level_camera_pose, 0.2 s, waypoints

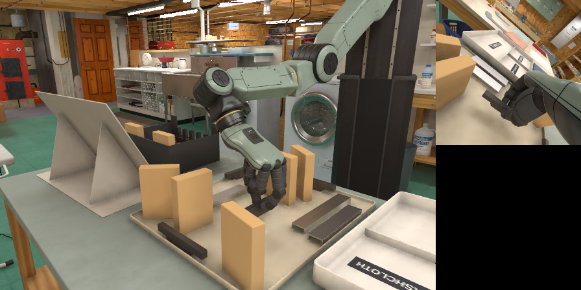R 89 304 620, 0 100 0, 72 0 -70, 8, tips 19 44 148, 30 71 150, 9 70 150, -14 51 68. Base. Camera 370, 0 28 96, 100 2 0
R522576405500600500572500430008t500500500i500500500m500500500r500500500 B500500500

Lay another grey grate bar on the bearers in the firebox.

R521572409500600500565500424000t504531486i497485494m498484492r500499500
